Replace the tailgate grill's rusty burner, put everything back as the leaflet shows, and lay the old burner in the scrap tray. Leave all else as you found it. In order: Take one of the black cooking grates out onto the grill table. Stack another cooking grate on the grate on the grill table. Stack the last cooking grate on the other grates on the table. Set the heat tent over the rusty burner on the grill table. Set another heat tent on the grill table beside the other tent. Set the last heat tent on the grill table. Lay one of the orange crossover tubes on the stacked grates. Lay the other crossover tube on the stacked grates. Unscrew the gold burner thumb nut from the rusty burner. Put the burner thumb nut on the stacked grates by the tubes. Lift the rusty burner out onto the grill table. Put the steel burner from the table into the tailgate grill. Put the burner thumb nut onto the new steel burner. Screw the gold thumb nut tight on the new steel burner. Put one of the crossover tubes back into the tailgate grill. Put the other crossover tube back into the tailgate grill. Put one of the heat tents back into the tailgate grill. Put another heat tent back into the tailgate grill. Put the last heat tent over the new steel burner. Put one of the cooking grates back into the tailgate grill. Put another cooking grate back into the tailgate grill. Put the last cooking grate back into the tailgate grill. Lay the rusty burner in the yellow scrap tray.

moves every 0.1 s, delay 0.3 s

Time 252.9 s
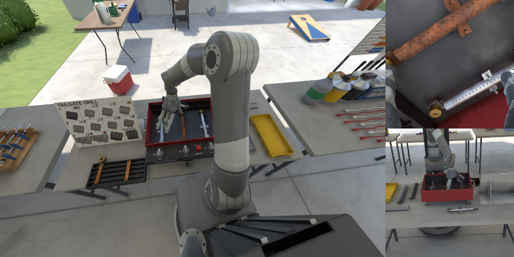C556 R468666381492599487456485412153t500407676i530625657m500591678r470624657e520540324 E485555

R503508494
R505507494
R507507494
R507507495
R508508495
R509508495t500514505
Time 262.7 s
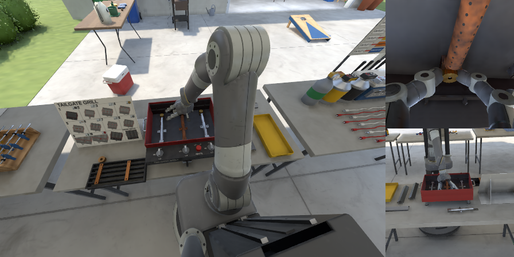C556 R480673402477590536406489468017t500479675i530603673m500519678r470603673e525536317 E485555

R501499500500484501500
R501498500500484501500e522507508
R500499500500485500500
R500498500500486500500i500498500
R501498499500492501500
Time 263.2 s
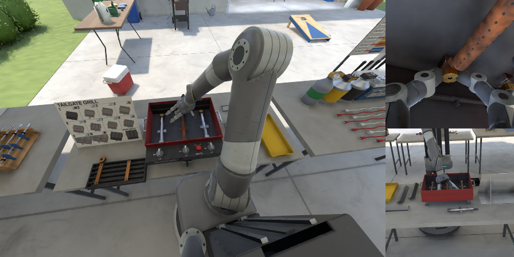C556 R480673402467590528419489442017t500479675i530598675m500519678r470603673e538539322 E485555

hold
R500498499i500499501
hold
Rt500525489m500461479r500504498
Rt500509497i500500499m500485495r500501499
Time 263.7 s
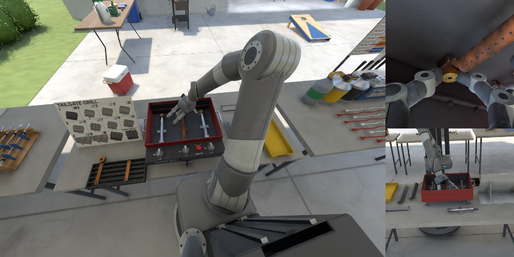C556 R480673402463590523429489430017t500479675i530596676m500519678r470603673e543541324 E485555

Rt500499500m500501500r500501500
Rt500498500i500501499m500502500r500499501
Rt500497499m500503499r500496503
Rt500497499m500503499
Rt500493500i500513493m500507500r500510493
Rt500493500i500520488r500510493
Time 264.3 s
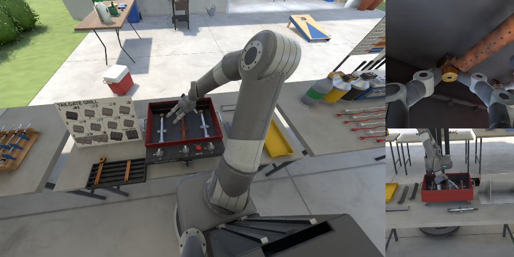C556 R480672402463590523429489430022t500476676i530596675m500521678r470604673e543541324 E485555

Rt500496501i500520488r500518487
Ri500517489r500513491
R500501500500501500500i500511492
R500501500500507500500r500514488
R499500499500515500500i500503497r500510491
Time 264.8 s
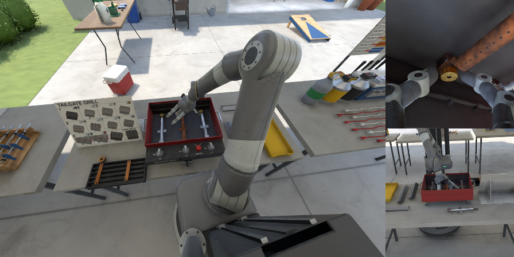C556 R480672402463590523429489430036t500469675i530615664m500528678r470609670e543541324 E485555

R498499498500518500500r500509492
R499500498500519499500r500506494
R499501499500519499500r500503497
R498500499500518500500r500503497
R499499499500518500500r500503497
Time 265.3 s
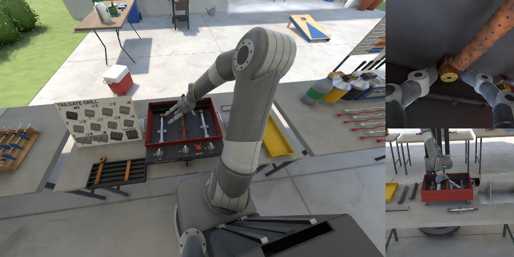C556 R480672402469590530416488448036t500469676i530624658m500528678r470620661e533537320 E485555

R499499500500517499500r500503497e470496488
R499499500500511499500
R500500500r500503497
Rr500505496
hold
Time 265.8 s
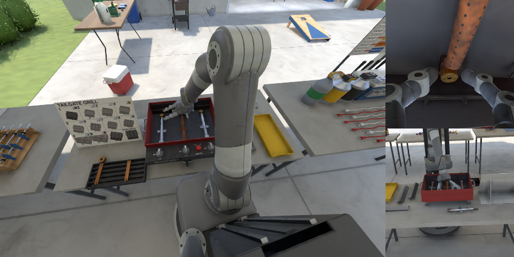C556 R480672402480590539403488478036t500469676i530624657m500528678r470617664e519535315 E485555

Rt500504500m500496500r500509492
Rt500505500m500495500
Rt500505500r500504496
Rt500505500m500495500
Rt500505500m500495500
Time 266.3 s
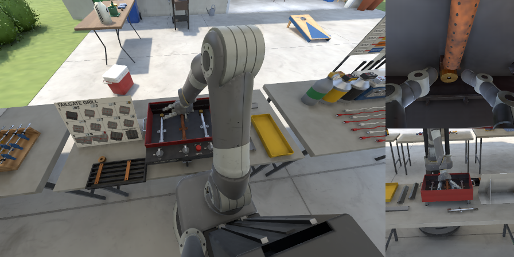C556 R480672402481590539403489480033t500471676i530624657m500527678r470621660e518535315 E485555

Rt500505500m500495500
Rt500499500m500495500
Rt500512495i500497503m500482492r500502498
Rt500525489i500494505m500464481r500499501
Rt500536482i500493506m500452469r500495504
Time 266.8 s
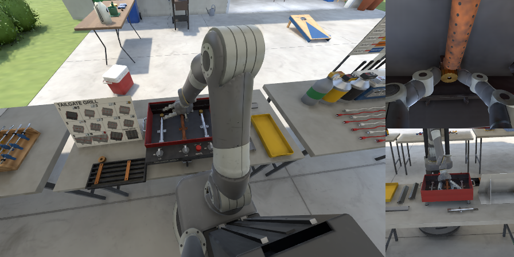C556 R480672402481590539403489480022t500475676i530624657m500521679r470621661e518535315 E485555

R501499500500499500500i500492506r500493505
R501499500500493500500i500492506m500453470r500492506
R501499500500488500500i500492506r500492505
R501499500500486500500i500492505r500492505
R501499500500485501500i500492505
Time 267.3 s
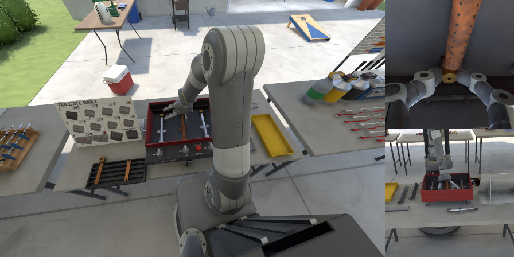C556 R480673402480590538404489475017t500478675i530615664m500518677r470613667e520535316 E485555

R501499500500484501500i500492505r500493504
R501499500500485501500i500492505r500493504
R501499500500485500500i500492505
R501499500500485500500
R501499500500485501500r500497501
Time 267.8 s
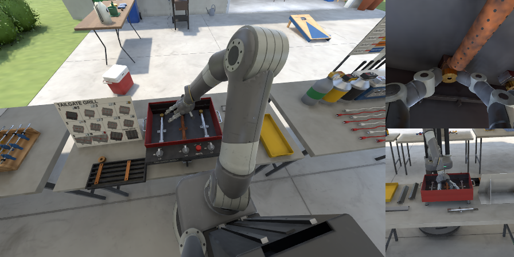C556 R480673402470590531414489449017t500478675i530603672m500518677r470602673e535538321 E485555

R500499501500486501500t500526489i500499500m500462480r500498501
R500499500500492501500t500509497i500501499m500486495r500501500
R500499500t500499500i500502499m500501500r500502499
Rt500498500m500502500
Rt500497500m500503500
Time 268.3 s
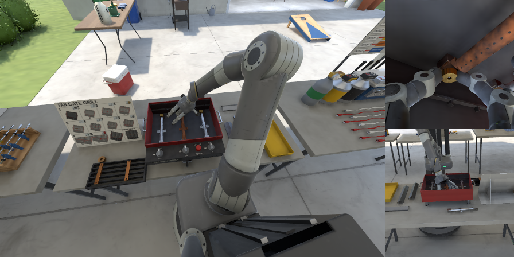C556 R480673402463590523430489430018t500478675i530598675m500519677r470599675e546542325 E485555

Rt500496500m500503500
Rt500493500i500512493m500507500r500512493
Ri500515490r500516490
Rt500497500i500514490r500519487
Ri500512491r500514490
R500500500500501500500i500511491r500510492
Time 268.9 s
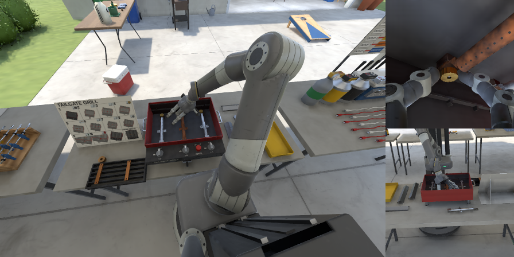C556 R480672402463590523430489430033t500470676i530609670m500526678r470609669e546543325 E485555

R500500499500508500500i500509493
R500500498500515500500r500503497
R498500498500518500500
R499500499500519499500
R499500499500518499500
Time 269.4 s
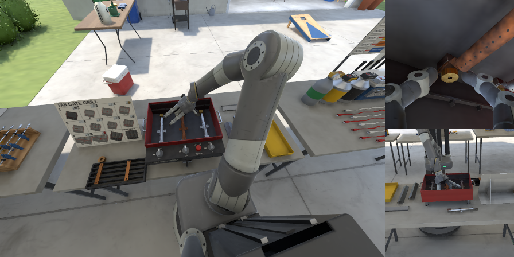C556 R480672402466590527422489439036t500469676i530624657m500528678r470624658e542540323 E485555

R499499499500518500500
R499499499500519500500
R499498499500517499500e468495488
R499499499500510499500
hold
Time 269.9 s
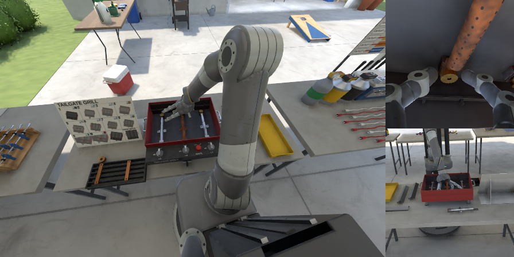C556 R480673402477590537405488471036t500469676i530625657m500528678r470624657e524536317 E485555

hold
R499500500t500504500m500496500
Rt500505500
Rm500496500
Rt500505500m500496500
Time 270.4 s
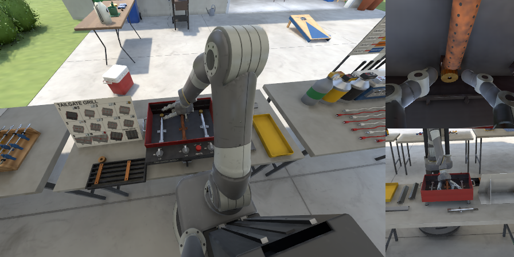C556 R480672402481590539403488479035t500470676i530625657m500528678r470624657e520535315 E485555

Rt500505500m500496500
Rt500499500m500496500
Rt500499500m500496500
Rt500506498m500492497r500499501
Rt500521492i500496503m500473488r500495505
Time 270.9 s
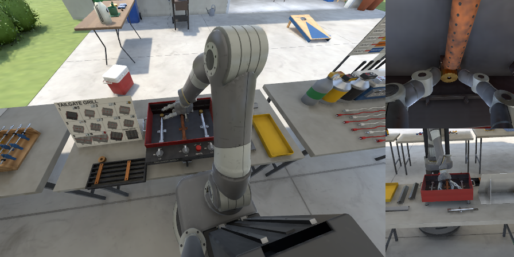C556 R480672402481590539403489479024t500475676i530625657m500522678r470624657e519535315 E485555

Rt500533485i500493506m500458476r500493506
R500499500500499500500t500535483i500493506m500453471r500493506
R500499500500494500500t500534483i500492506m500453471r500492506
R500499500500488500500i500492506m500453471r500492506
R501499500500485500500i500492506r500492506
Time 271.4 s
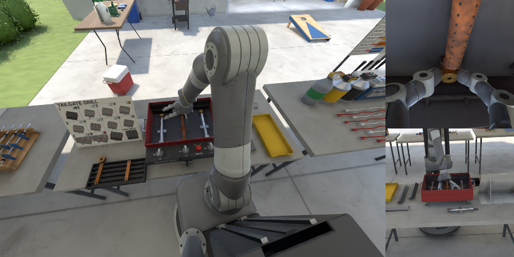C556 R480673402481590539403489479018t500478675i530619662m500519677r470618662e520535315 E485555

R501499501500485501500i500492505r500492505
R500500501500485501500i500492505r500492505
R500500501500485501500i500493504r500494504
R500500501500485501500i500492504r500493504
R500500501500485501500
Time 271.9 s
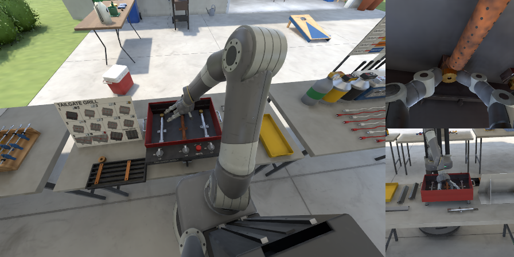C556 R480673402472590533412489454018t500478675i530607670m500519677r470607671e533538320 E485555

R500499501500485500500i500494503r500498501
R500499501500486500500i500494503r500498501
R500500500500492501500
hold
hold
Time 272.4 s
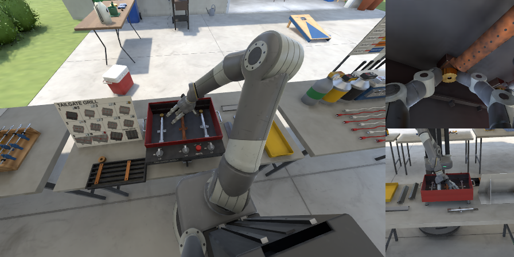C556 R480673402464590524428490431017t500478675i530598675m500519677r470601674e547543325 E485555

Rt500525488m500463480r500499500
Rt500509497m500486495
Rt500499500i500501500m500501500r500501500
Rt500498500m500502500
R500500500t500497500m500503500
R500500500t500497500m500503500
Rt500494500i500513492m500507500r500510493
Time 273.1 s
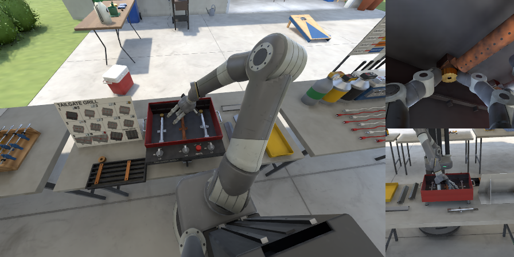C556 R480672402463590523430489430021t500476675i530595676m500520677r470600675e549544326 E485555

Rt500494500i500520487r500516489
Rt500496500i500520487
Rt500499500i500517488r500515489
R500500500500501500500m500501501r500511492
R500500499500508500500i500507494
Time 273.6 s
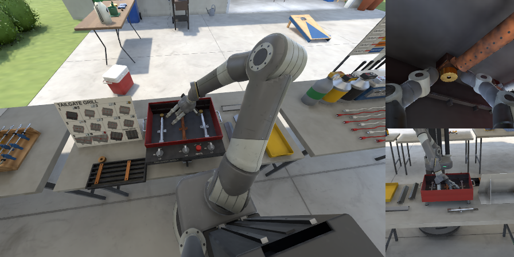C556 R480672402463590523430489430035t500469675i530612666m500528677r470613666e549544326 E485555

R499500499500515500500r500503497
R498500498500518500500r500501498
R499500499500519499500r500503497
R499500499500519499500i500501499
R499499499500518500500
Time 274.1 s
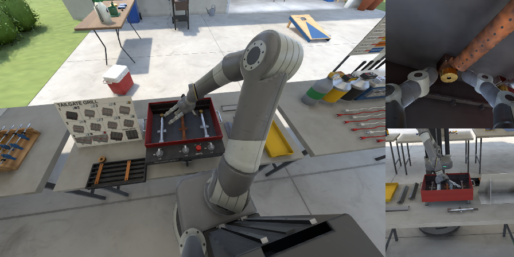C556 R480673402468590529418488445036t500469675i530624657m500529678r470621660e541540323 E485555

R500499499500518500500
R500499500500517499500r500505496e468495488
R498499500500510499500
R500500500r500503497
R501500500
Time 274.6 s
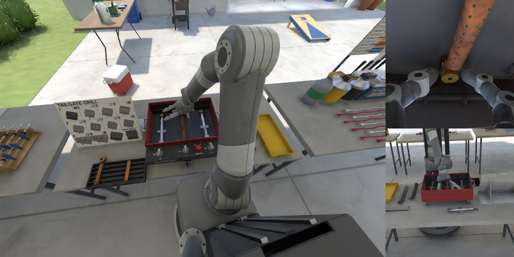C556 R480672402480590538404488477036t500469675i530624657m500529678r470622659e523535316 E485555

Rt500503501m500495500
Rt500504501m500494500
Rt500504500
Rt500506500m500494500
Rt500506500m500494500
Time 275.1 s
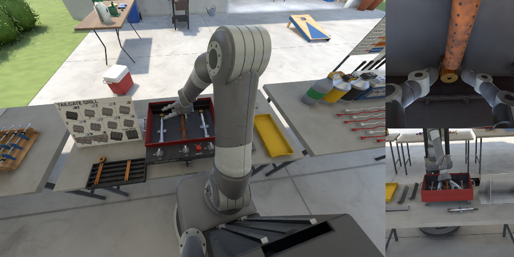C556 R480672402481590539403489479031t500471676i530625657m500525678r470625656e521535316 E485555

R500500500500501500500m500494500
Rt500506498i500499501m500490497r500498501
Rt500519492i500497503m500470486r500493506
Rt500531484i500494505m500454472r500493506
Rt500534482i500492506m500451468r500492506
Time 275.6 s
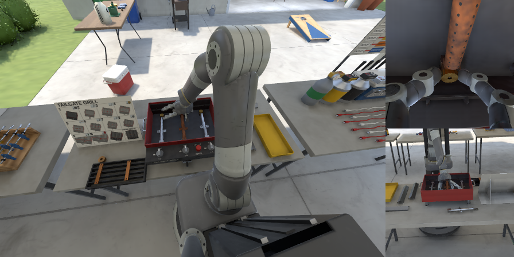C556 R480672402481590539403489480022t500476677i530624657m500521679r470625657e521535316 E485555

R500499500500499500500t500534483i500492506m500450468r500492506
R500499500500493500500i500492506r500492506
R500499500500487500500i500492505r500492505
R501499500500485500500i500492505r500492505
R501499500500485501500i500492505r500492505
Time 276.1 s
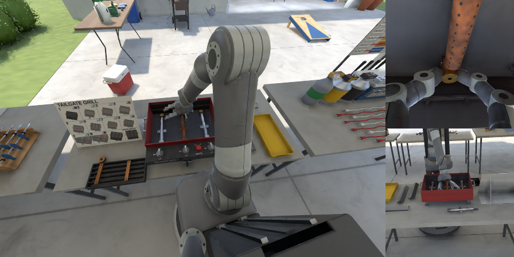C556 R480673402480590538404489476018t500478675i530615664m500519678r470613666e523535317 E485555

R501499500500485501500i500493504r500492505
R501499500500485501500i500493504r500492505
R501499501500485501500i500493504r500492504
R501499501500486501500
R501499500500486500500i500495503
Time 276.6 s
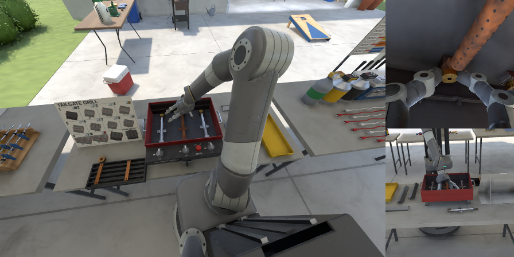C556 R480673402470590531415489449018t500478675i530603671m500519678r470601673e539539322 E485555

R501499500500486500500t500526489m500461479r500498501
R501499500500491501500t500509497i500501500m500486495r500501500
R500499500t500499500i500503498m500501500
Rt500498500m500502500r500502499
Rt500497500m500502500
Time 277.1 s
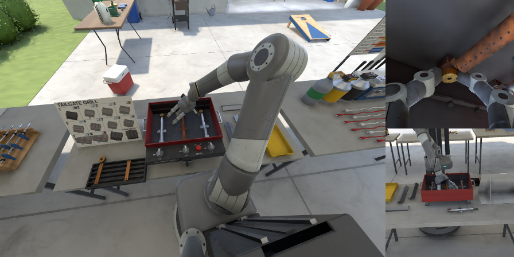C556 R480672402463590523430489430018t500478675i530597675m500519678r470596676e551545326 E485555

Rt500497500m500503500
Rt500493500i500511494m500508500r500513492
Ri500514492m500507500r500518489
Rt500497500i500519488m500505500r500519488
Rt500499500i500515490r500516489
R500500500500501500500i500510492r500510492
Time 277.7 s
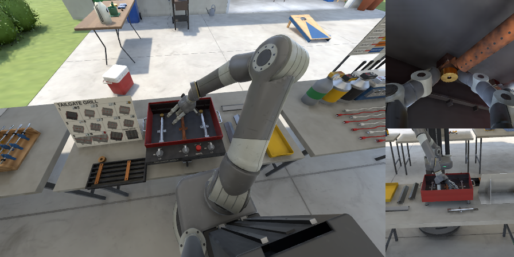C556 R480672402463590523430489430031t500471676i530605671m500526678r470603672e551545326 E485555

R500500500500508500500i500505496r500506495
R499500499500515500500i500503497r500502498
R498500498500518499500r500505496
R499500499500519499500i500503497
R499499499500519500500i500503497r500503497
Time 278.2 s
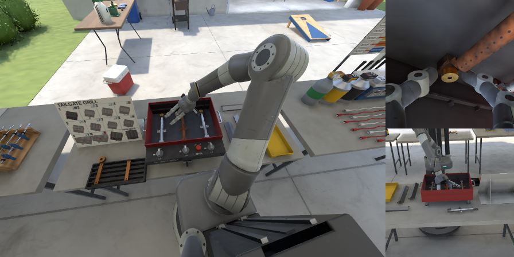C556 R480672402465590526424489436037t500469676i530621660m500529678r470621660e546542324 E485555

R499499499500519500500
R499499499500518499500
R499499500500517499500e468494489
R499499500501511499500
hold
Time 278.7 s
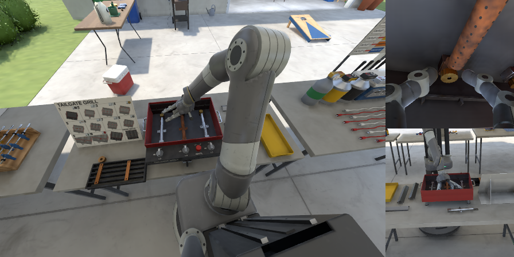C556 R480673402476590536406488467037t500469676i530622659m500529678r470625657e527536318 E485555

R500500500500500500500
Rt500504500i500503498m500495500
Rt500505500m500494500
Rt500505500
Rt500505500m500494500
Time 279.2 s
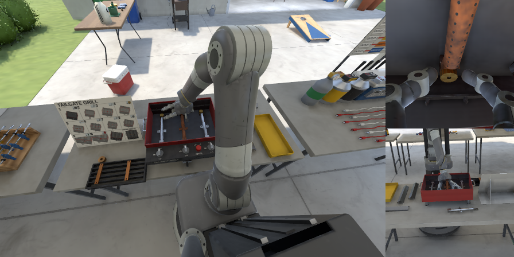C556 R480672402481590539403489480037t500469676i530622659m500529678r470625657e522535316 E485555

Rt500505500m500494500
Rt500502500m500494500
R500500500500499500500t500506498i500499501m500490496r500499501
R500500500500494500500t500519492i500494505m500471486r500494505
R501500500500488500500t500531485i500493506m500456473r500493506
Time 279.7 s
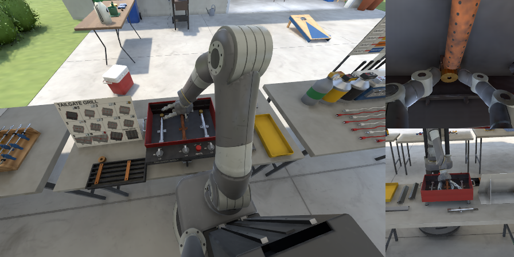C556 R480672402481590539403489479023t500475676i530624657m500521679r470625657e522535316 E485555

R502500500500485500500t500535482i500492506m500452469r500493506
R502500500500485500500i500492506m500452469r500492506
R501499500500485500500t500532484i500492506r500492506
R500499500500485501500i500492505r500492506
R501499500500485501500i500492505r500492505
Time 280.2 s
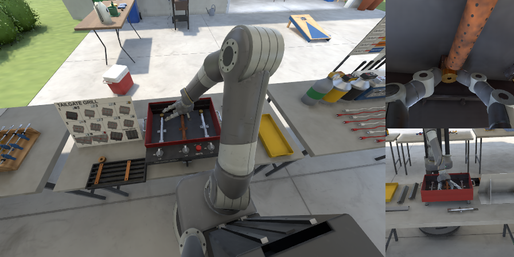C556 R480673402475590535408489462018t500478674i530617663m500519677r470618663e533538320 E485555

R501499500500485500500i500492505r500492505
R501498500500485500500i500492505m500452469r500492505
R501498500500486501500i500492505r500492505
R500498500499492501500i500492504
hold
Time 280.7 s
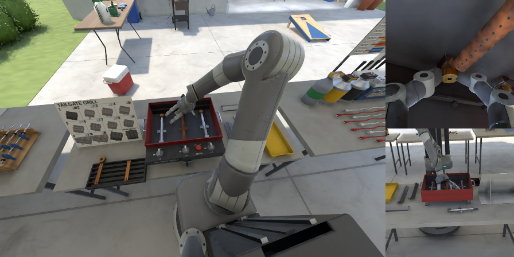C556 R480673402466590527423490437017t500478674i530605671m500518677r470606671e549544325 E485555

hold
Rt500525489i500498501m500462479
Rt500509497i500501500m500486495r500501500
Rt500499500m500501500
Rt500498500i500502499m500502500
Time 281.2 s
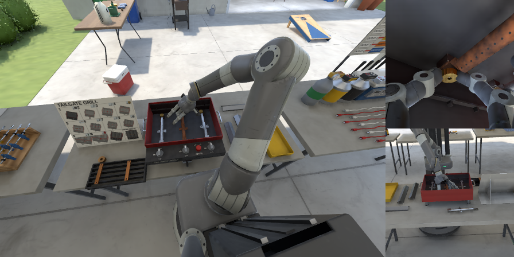C556 R480673402463590522430489430017t500478674i530596676m500519677r470599675e553546327 E485555

R500499500t500497500m500503500r500499500
Rt500497500m500503500
Rt500494500i500513492m500507500r500512492
Rt500494500i500517490r500518489
Rt500497501i500516490r500519487
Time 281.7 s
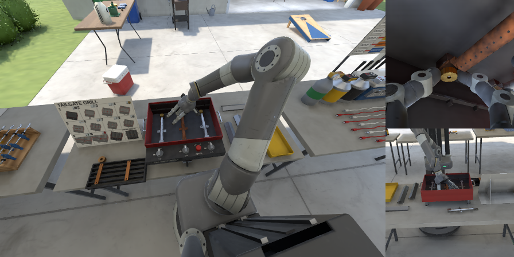C556 R480672402463590522430488430025t500474675i530598675m500522678r470599675e553546327 E485555

Ri500514490r500513490
R500500500500501500500i500511491r500509492
R500500499501508500500i500509493r500506495
R499500499500515500500
R498500498500518500500r500502498
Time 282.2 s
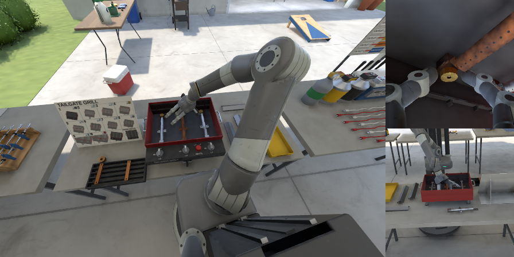C556 R480672402463590522429488430035t500470676i530619661m500528678r470620661e553546327 E485555

R499501499500519499500
R499500499500519499500
R499499499501518500500
R499500499501518500500
R499500499500517499500e468494489
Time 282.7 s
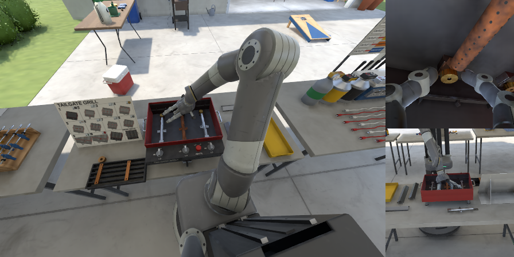C556 R480673402473590533410488457035t500470676i530625657m500528678r470624657e536538321 E485555

R499499500500510499500
hold
R501500500500501500500
Rt500505500m500496500
Rm500495500
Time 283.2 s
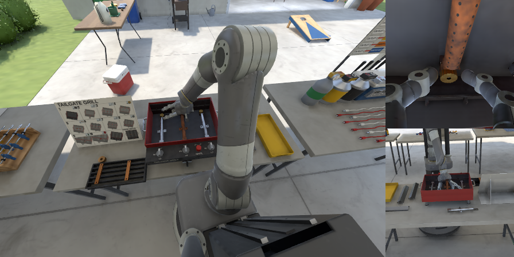C556 R480672402481590539403488479035t500470676i530624657m500528678r470624657e524536317 E485555

Rt500505500
Rt500505500m500495500
Rt500505500m500495500
Rt500505500m500495500
Rt500500499m500495500
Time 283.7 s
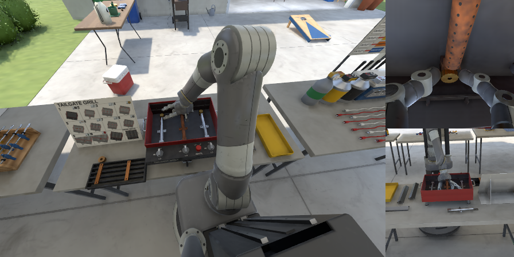C556 R480673402481590539403488480025t500475676i530624657m500523678r470624657e524536317 E485555

Rt500513495i500498501m500481492r500497503
Rt500525489i500495504m500464481r500495504
Rt500536482i500493506m500452469r500493506
R500499500500499500500t500534482i500492506r500492506
R500499500500493500500t500534482i500492506m500452469r500492506
R500499500500488500500i500492506r500492506
